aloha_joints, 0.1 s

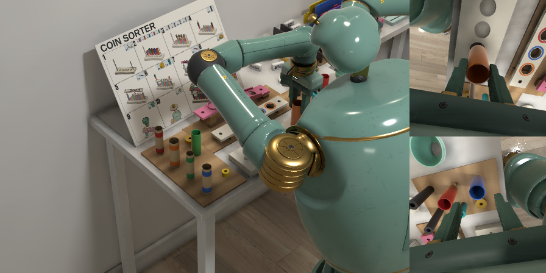R joints 123 71 -88 138 -115 120 118, 375 -272 125, 0 -1 -100, -100 0 0, 50. L joints 119 -1 -90 106 135 -104 50, 372 -76 99, 1 0 -100, 100 1 1, 31. Torso joints 181. Base. Camera -605 1068 1241, 59 -49 -64, -64 -77 0
[2.079, -0.013, -1.571, 1.852, 2.351, -1.821, 0.869, 0.28, 2.143, 1.232, -1.543, 2.415, -2.004, 2.102, 2.052, 0.46, 0.181, 0.000, 0.000, 0.000]

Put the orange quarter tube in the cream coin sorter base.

[2.065, -0.009, -1.575, 1.855, 2.339, -1.813, 0.865, 0.26, 2.143, 1.233, -1.544, 2.415, -2.004, 2.101, 2.052, 0.46, 0.181, 0.000, 0.000, 0.000]
